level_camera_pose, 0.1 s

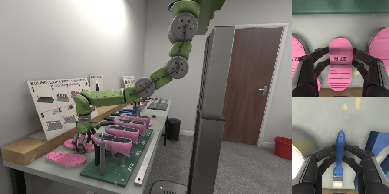R -83 404 1383, 0 100 0, -17 0 -99, 18, tips 19 -17 146, 18 17 146, -18 12 146, -18 -19 146. L -299 403 649, 0 100 0, -28 0 -96, 53, tips 18 35 146, 18 -34 146, -18 -34 146, -18 38 146. Base. Camera 1219, 1 18 98, 100 -5 0
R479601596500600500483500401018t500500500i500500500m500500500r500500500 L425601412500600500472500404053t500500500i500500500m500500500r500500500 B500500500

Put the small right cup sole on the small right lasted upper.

R479601596500600500483500401003t500515494i500480492m500481491r500517494 L425601412500600500472500404039t500486497i500521495m500520495r500480497
